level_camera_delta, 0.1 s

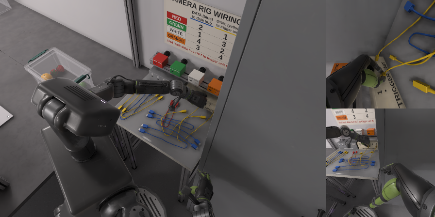R 100 950 311, -44 78 45, 71 0 70, 96, tips 15 -12 123, 21 106 124, 4 106 125, -13 107 122, -28 104 102. L 197 1031 770, 33 81 49, -83 0 56, 0, tips 16 -37 124, 16 -57 126, 6 -45 62, -10 -43 56, -22 -42 50. Base. Camera 1085, -1 81 58, 100 1 0

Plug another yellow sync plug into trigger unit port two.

R500500500500500500500 L503500513501503500500t503466484i506532483m500500501r500500500l500500500 B500500500
